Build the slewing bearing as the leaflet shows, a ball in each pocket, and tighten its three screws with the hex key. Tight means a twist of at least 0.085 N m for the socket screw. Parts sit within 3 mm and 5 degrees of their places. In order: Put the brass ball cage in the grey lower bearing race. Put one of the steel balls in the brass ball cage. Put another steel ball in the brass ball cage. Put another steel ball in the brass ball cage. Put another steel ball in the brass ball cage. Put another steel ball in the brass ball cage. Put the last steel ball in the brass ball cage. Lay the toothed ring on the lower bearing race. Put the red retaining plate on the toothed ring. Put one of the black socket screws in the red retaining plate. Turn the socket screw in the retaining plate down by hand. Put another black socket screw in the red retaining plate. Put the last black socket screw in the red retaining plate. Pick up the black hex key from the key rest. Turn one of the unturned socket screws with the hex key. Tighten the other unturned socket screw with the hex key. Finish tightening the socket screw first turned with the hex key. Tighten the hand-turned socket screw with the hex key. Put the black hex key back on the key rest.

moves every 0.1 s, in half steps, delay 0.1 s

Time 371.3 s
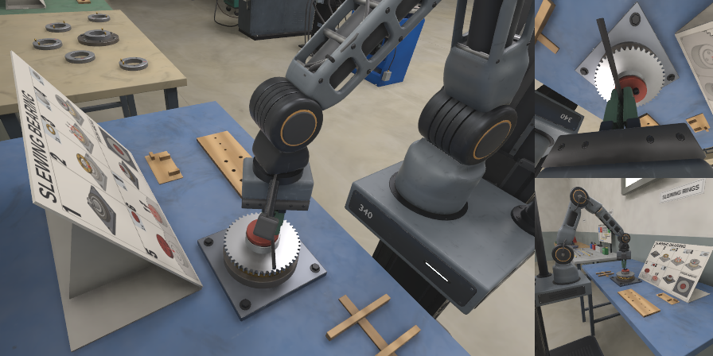C539 R506599339500600499400500498005e564494367

R500502500500518500500
R500502500500518500500
R500504500500516500500
R500504500500516500500
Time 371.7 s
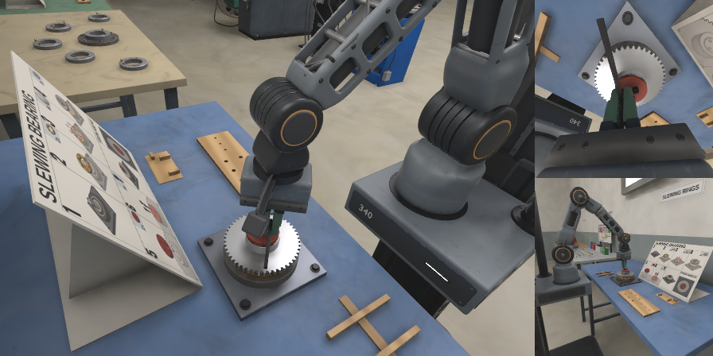C539 R506599339500600499401500510005e564494367

R500504500500516498500
R500504500500516498500
R500502500500518500500
R500504500500518500500
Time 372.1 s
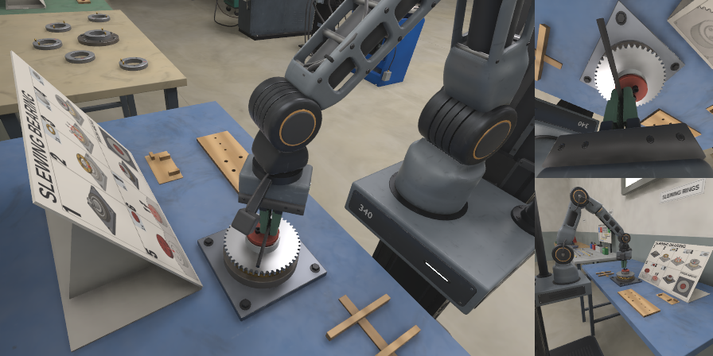C539 R505599339500600499402500522005e564494367

R500504500500516500500
R500504500500516500500
R500502500500516500500
R500502500500518500500
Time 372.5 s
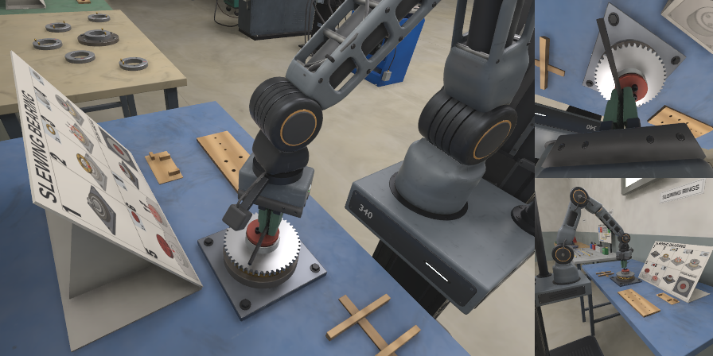C539 R505599339500600499406500534005e564494367

R500504500500518500500
R500504500500516500500
R500504500500516500500
R500504500500516500500
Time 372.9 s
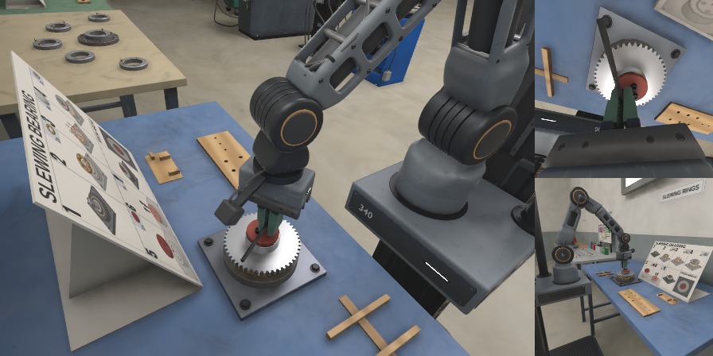C539 R505599339500600499411500545005e564494367

R500502500500516500500
R500502500500518498500
R500504500500518498500
R500504500500516500500
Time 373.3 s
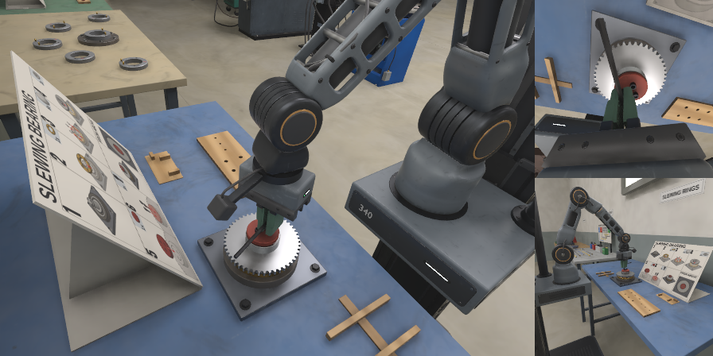C539 R505599339500600499417501556005e564494367

R500504500500516500500
R500504500500516500500
R500502500500518500500
R500504500500518500500
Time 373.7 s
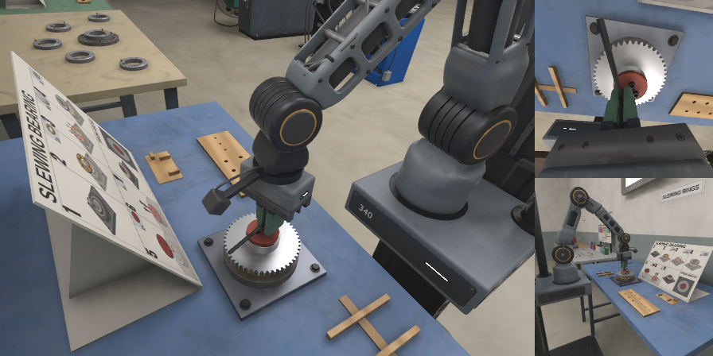C539 R505599339500600499424501565005e564494367

R500504500500516500500
R500502500500516500500
R500504500500516500500
R500504500500516500500
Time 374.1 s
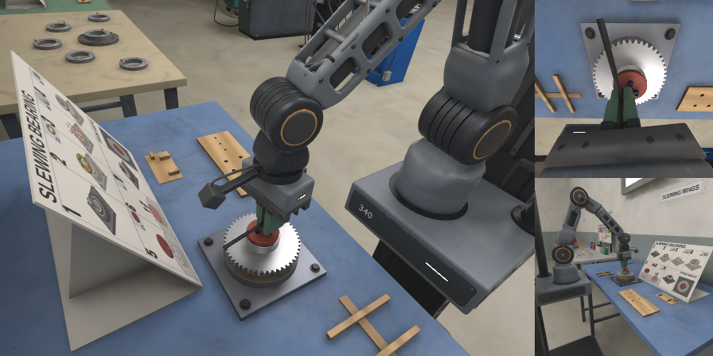C539 R505599339500600499433500574005e564494367

R500502500500518500500
R500504500500518498500
R500504500500516498500
R500504500500516500500
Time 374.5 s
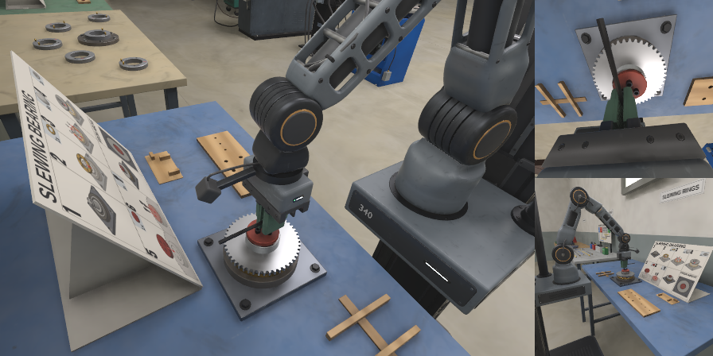C539 R505599339500600499443501582005e564494367

R500502500500516500500
R500502500500516500500
R500504500500516500500
R500504500500518500500
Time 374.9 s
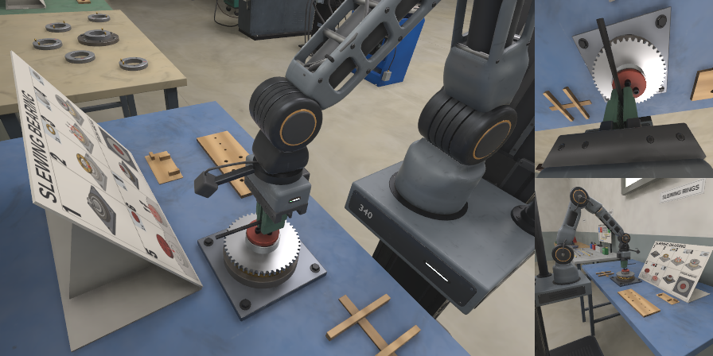C539 R505599339500600499453501588005e564494367

R500504500500518500500
R500502500500516500500
R500504500500516500500
R502504500500516500500
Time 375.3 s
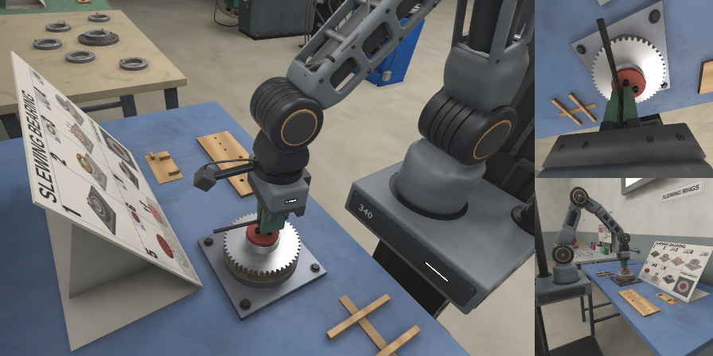C539 R505599339499600499464501593005e565494367

R502502500500516500500
R500504500500516498500
R500504500500518498500
R500504500500518500500
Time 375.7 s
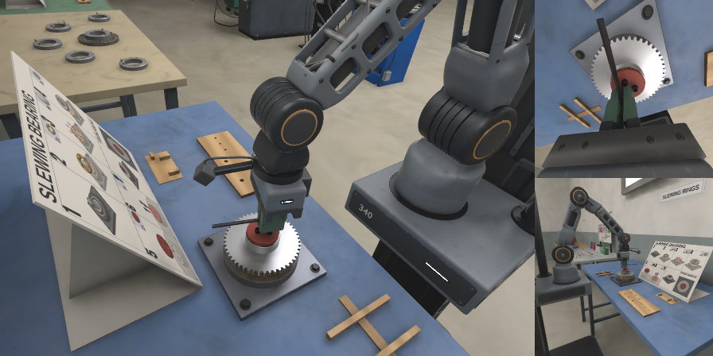C539 R505599339500600499475501597005e565494367

R500502500500516500500
R500504500500516500500
R502504500500514500500
R500502500500510500500
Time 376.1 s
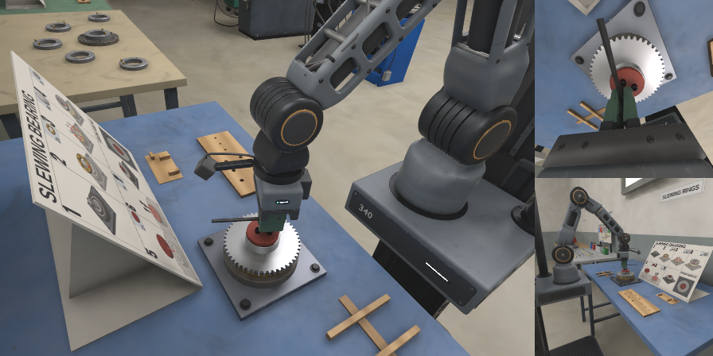C539 R505599339499600499487501599005e565494367

R500504500500508498500
R500504500500506498500
R500500500500500500500
hold
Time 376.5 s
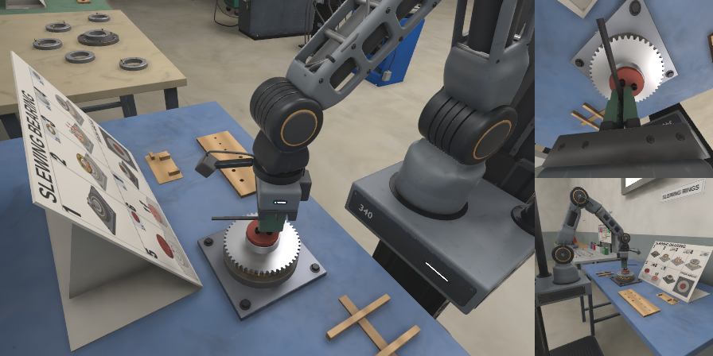C539 R505599339500600499492501600005e564494367

hold
hold
hold
hold
R500502500
hold
R500504500
R500506500
hold
R500504500
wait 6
R500506500
hold
R500508500
hold
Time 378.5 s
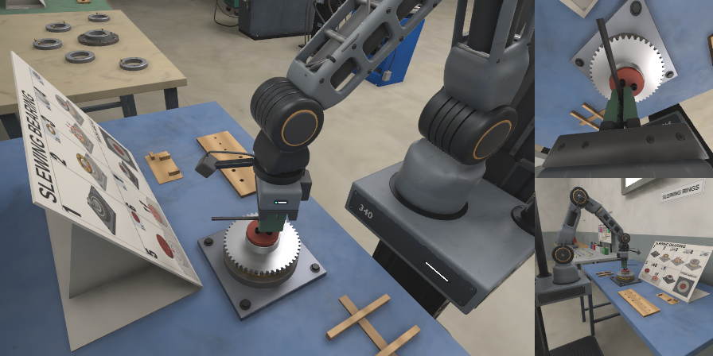C539 R505599339499600499491501600005e564494367

R500508500500510500500
R500508500500524500500
R500508500500534500500
R500506500500538498500
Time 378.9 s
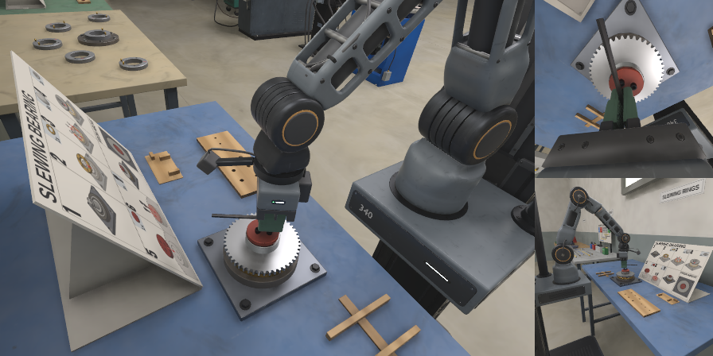C539 R505599339499600499501501600005e565494367

R500508500500538498500
R502508500500538500500
R502508500498538500500
R500500500500496500500
